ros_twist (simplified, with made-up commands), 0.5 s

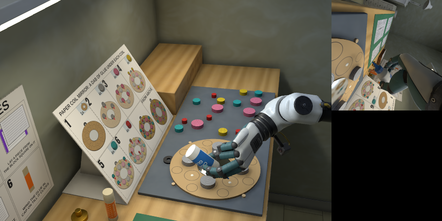R 449 -188 106, 93 -5 -37, 5 100 -1, 29, tips 16 23 124, 24 68 125, 6 68 126, -10 43 56, -22 42 51. Base. Camera 465 486 684, 10 -84 -53, -99 -8 -7

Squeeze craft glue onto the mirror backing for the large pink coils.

twist: {linear: {x: 0.034, y: 0.011, z: 0.015}, angular: {x: 0.56, y: 0.42, z: -0.26}}
gripper: {position: 0.015}
thumb: {thumb_x: 0.000, thumb_y: 0.000, thumb_z: 0.000}
index: {index_x: 0.000, index_y: 0.000, index_z: 0.000}
middle: {middle_x: 0.000, middle_y: 0.000, middle_z: 0.000}
ring: {ring_x: 0.000, ring_y: 0.000, ring_z: 0.000}
little: {little_x: 0.000, little_y: 0.000, little_z: 0.000}
cmd_vel: {linear: {x: 0.000, y: 0.000}, angular: {z: 0.000}}
